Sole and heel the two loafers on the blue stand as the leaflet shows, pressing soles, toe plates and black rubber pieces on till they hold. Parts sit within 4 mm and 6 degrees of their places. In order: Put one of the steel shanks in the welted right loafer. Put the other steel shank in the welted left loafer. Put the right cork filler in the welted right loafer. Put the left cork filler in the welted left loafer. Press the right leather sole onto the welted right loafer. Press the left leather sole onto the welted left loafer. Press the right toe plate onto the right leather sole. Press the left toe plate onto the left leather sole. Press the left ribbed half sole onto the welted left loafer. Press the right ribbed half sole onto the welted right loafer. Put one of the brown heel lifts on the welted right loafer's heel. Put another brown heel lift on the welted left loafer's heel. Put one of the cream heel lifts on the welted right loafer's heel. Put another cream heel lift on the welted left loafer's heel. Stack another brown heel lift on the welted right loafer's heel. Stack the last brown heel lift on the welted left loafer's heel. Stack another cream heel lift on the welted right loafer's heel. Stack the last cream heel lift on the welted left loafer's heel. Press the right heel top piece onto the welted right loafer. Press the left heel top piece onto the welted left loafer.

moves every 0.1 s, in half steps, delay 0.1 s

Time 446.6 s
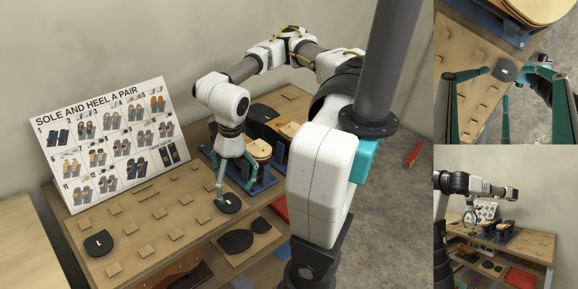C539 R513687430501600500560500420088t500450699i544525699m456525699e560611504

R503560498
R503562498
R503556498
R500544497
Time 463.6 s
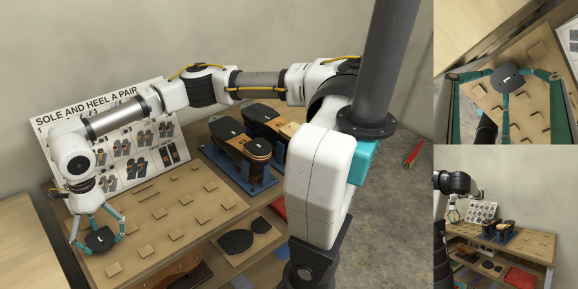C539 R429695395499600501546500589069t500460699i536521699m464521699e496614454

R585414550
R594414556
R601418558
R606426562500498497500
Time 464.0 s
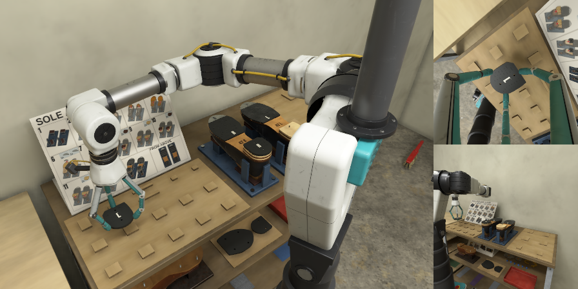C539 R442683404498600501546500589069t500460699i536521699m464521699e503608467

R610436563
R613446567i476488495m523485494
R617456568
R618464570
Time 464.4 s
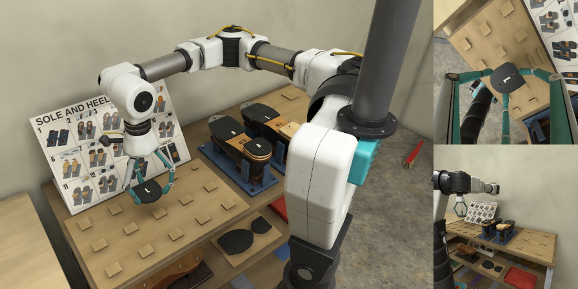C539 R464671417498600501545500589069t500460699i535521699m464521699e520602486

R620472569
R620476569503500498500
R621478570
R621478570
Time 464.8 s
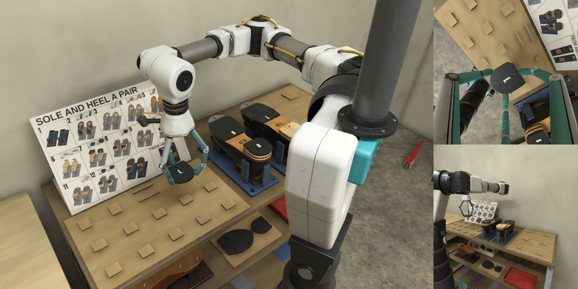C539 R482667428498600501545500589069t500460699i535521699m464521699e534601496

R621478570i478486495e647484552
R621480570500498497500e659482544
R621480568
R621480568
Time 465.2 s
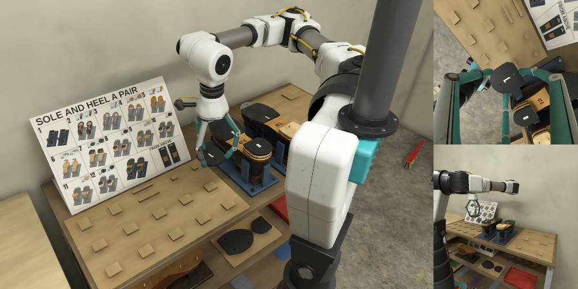C539 R506663443499600501545500590069t500459699i536521699m464521699e566597507

R620480569502500499500
R620480569
R621484570
R621488570
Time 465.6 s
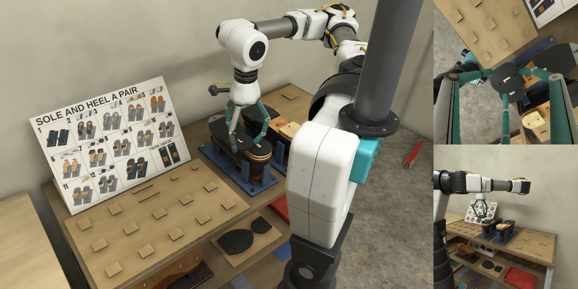C539 R527661455498600502545499590069t500459699i536521699m464521699e599595506

R621494570503498498500
R620500569
R617506566e684488394
R610512563
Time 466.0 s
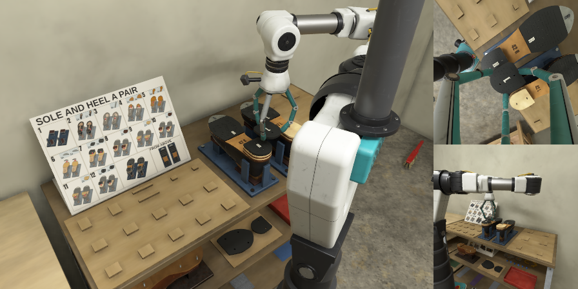C539 R545660467499600502544498590069t500459699i536521699m464521699e625593497

R598516558
R584518549
R565520538
R547520524
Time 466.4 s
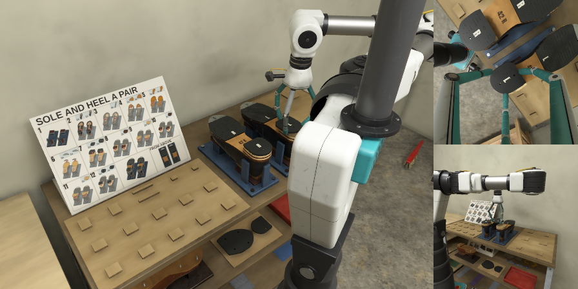C539 R562664477499600502544498590069t500460699i536521699m464521699e650592479

R528514513
R512506506
hold
hold
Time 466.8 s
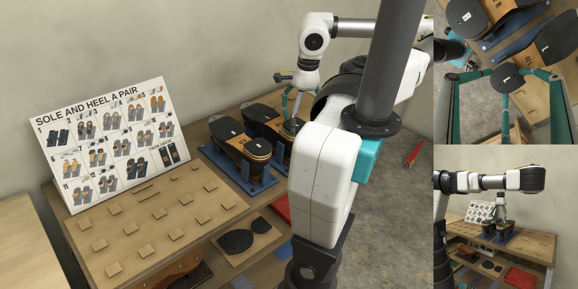C539 R567666480499600503544498590069t500460699i536521699m464521699e656590471

Ri477488495m524487494
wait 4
R498498497
hold
hold
hold
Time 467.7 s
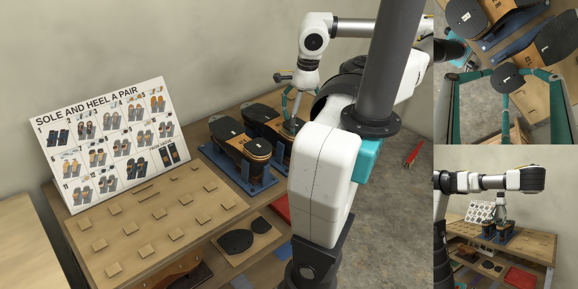C539 R567666480499600503544498590069t500460699i536521699m464521699e656590472

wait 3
R498500497
R496502498500498500500
R496506498
R497508500
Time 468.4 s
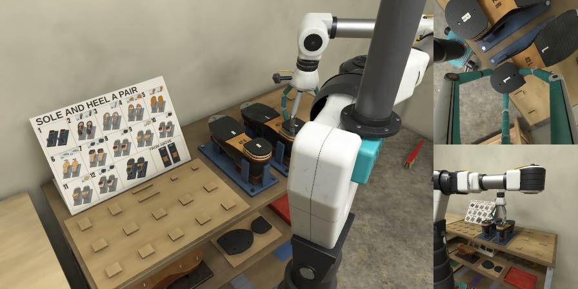C539 R567667480499600503543498590069t500460699i536521699m464521699e655590472

R499510498
R499510498e502506496
R499510496
R499510498
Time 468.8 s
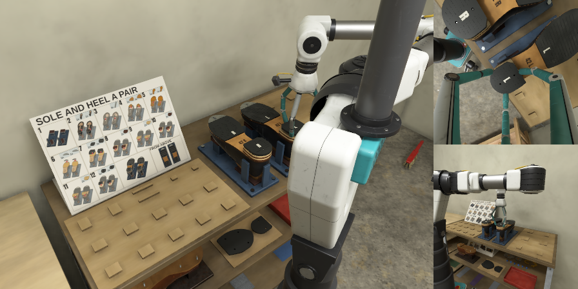C539 R566669480499600502543498590069t500460699i536521699m464521699e655590472

R500510497
R500508497
R500506497
R499506498
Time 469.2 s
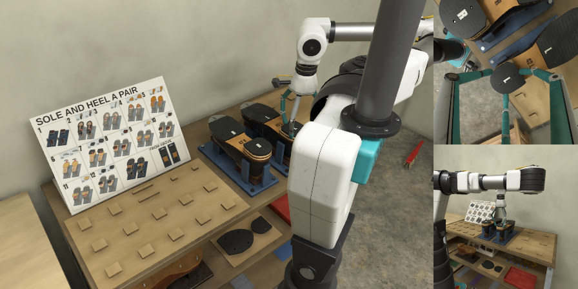C539 R566670480499600503543498590069t500460698i536521699m464521699e655591472

R499498498
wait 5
R500498497t500508499i488494498m512493498
Rt500501500i500500501m500500501
Rt500499500i501500500m499500500
Rt500499500i501501500m499501500
Rt500498500i501501500m499501500
Rt500498500i502501500m498501500
Rt500492501i506503500m494503500
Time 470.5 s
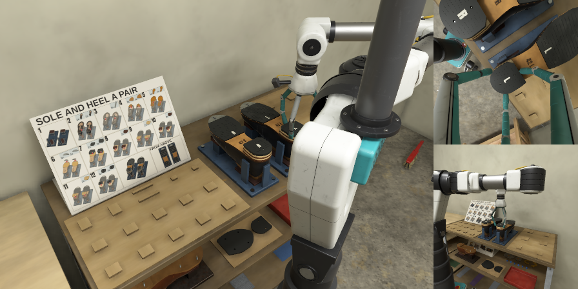C539 R566670480499600503543498590075t500457698i538523700m462522699e655591472

hold
hold
hold
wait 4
R489478489t500495500i505503500m495503500
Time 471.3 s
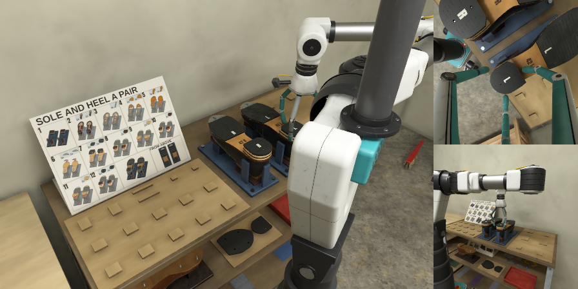C539 R567670480499600503543498590088t500450699i544525699m457525699e655591472

R473458478t500489500i510506500m490506500
R446440461t500485500i513508500m486508500
R424436445t500483500i515508500m485508500
R406434431t500483500i515508500m485508500
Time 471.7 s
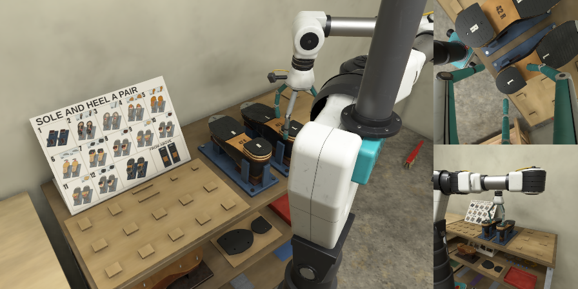C539 R559662474499600503543498590122t500433700i558534700m442534700e647591481

R397436423497500500500t500483500i515508500m486508500
R392436420t500484500i514509500m486509500
R392436420t500484500i514509500m486509500
R390436418t500488500i511506500m489506500
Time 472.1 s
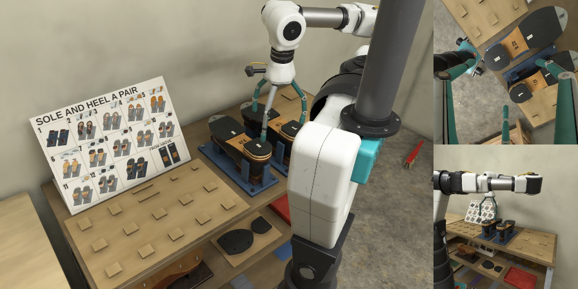C539 R541651462499600502543499590168t500410700i578545700m422545700e618593500

R393438419497500500500t500494500e313480553
R400440421
R408444427
R418450434
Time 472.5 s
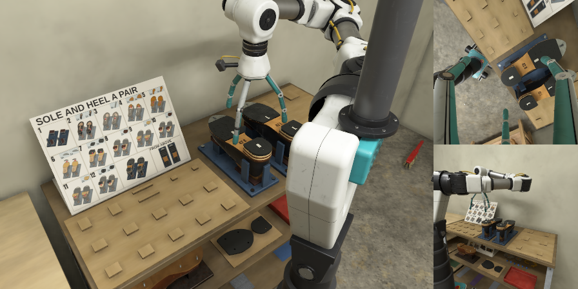C539 R523641449500600501543499590175t500403700i584548700m416548700e584589508

R430458443
R444466455
R459474466
R476482478498498501500
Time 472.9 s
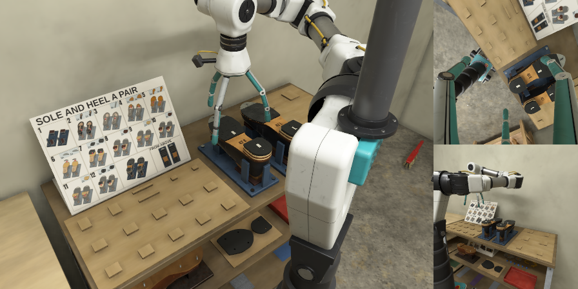C539 R512634441500600501543499590175t500403700i584548700m416548700e565585506

hold
R498496494
hold
hold
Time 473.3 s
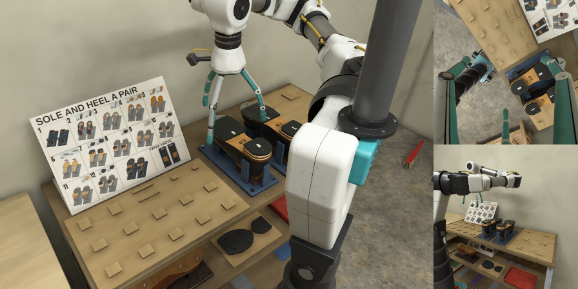C539 R510633439499600500542500591175t500403700i584548700m416548700e563584506

hold
hold
R502498496
hold
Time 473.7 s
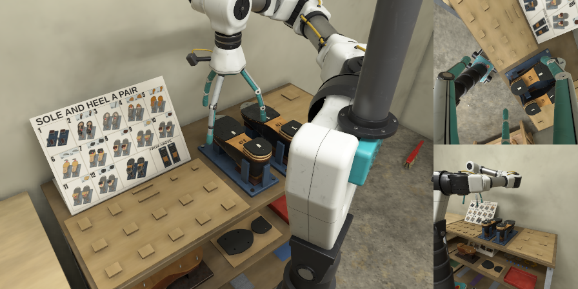C539 R510634439499600500542500591175t500403700i584548700m416548700e563584506

R502498496
hold
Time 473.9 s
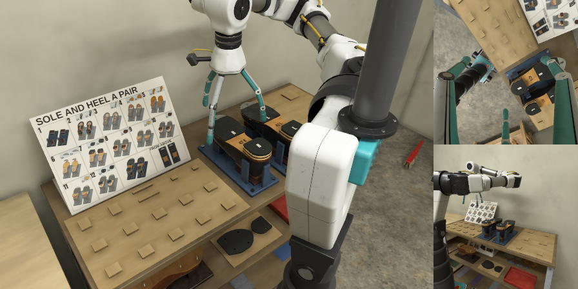C539 R511634439499600500542500591175t500403700i584548700m416548700e563584506

hold
hold
hold
hold
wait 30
done
